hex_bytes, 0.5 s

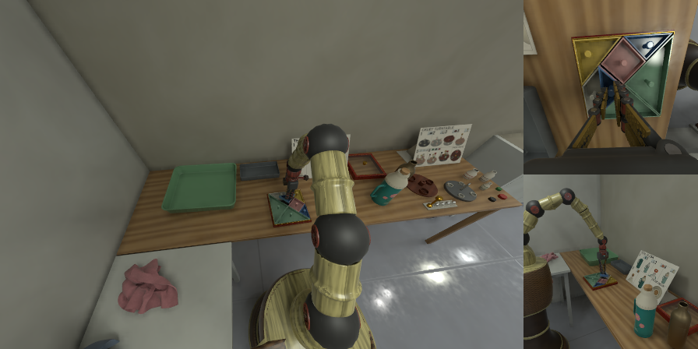R 167 904 617, 0 100 0, 13 0 -99, 12. Base. Camera 1779, 0 75 66, 100 0 0

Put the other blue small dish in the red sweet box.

7E981188C800800800FFF800800800
